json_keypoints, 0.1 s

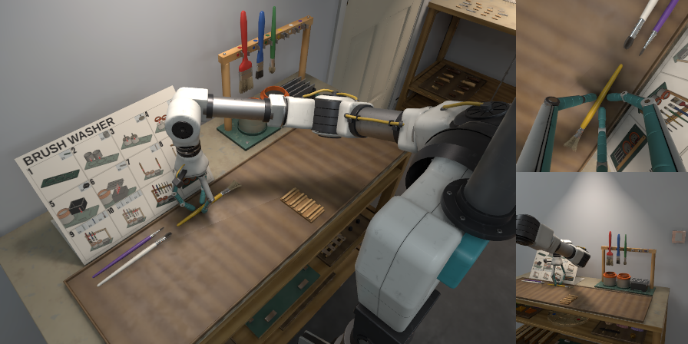R 554 19 20, -5 0 -100, 100 1 -5, 24, tips 0 -19 200, 16 9 200, -16 9 199. Base. Camera -30 386 851, 49 -50 -72, -70 -71 2
{"arm": {"points": [560.4, 18.7, 139.7, 532.1, 18.9, 21.0, 576.0, 19.3, 18.7], "thumb": [0.0, -19.1, 199.7], "index": [15.5, 9.1, 199.6], "middle": [-15.6, 9.1, 199.5]}, "base": [0.0, 0.0, 0.000]}

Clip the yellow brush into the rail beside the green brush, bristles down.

{"arm": {"points": [564.8, 17.3, 140.5, 532.3, 17.6, 22.9, 576.5, 17.9, 19.0], "thumb": [0.0, -19.1, 199.8], "index": [15.2, 9.2, 199.6], "middle": [-15.8, 9.2, 199.5]}, "base": [0.0, -0.1, 0.000]}
